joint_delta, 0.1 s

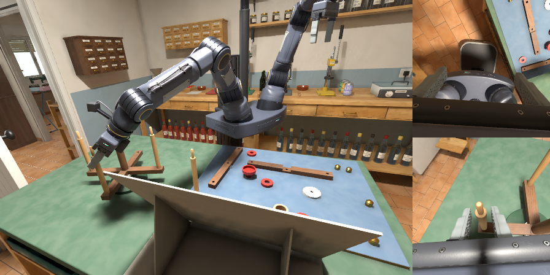R joints 44 44 -52 59 -10 40 -117, 163 -863 183, -39 -59 -71, -83 55 0, 32. L joints -46 27 2 59 -15 109 45, 378 -8 469, 0 0 -100, 0 -100 0, 110. Torso joints 592. Base. Camera 766 -880 459, -74 53 -42, 61 79 -7

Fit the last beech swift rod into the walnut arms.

R464481484526486506511500 L500499500501500500500500 B500500500
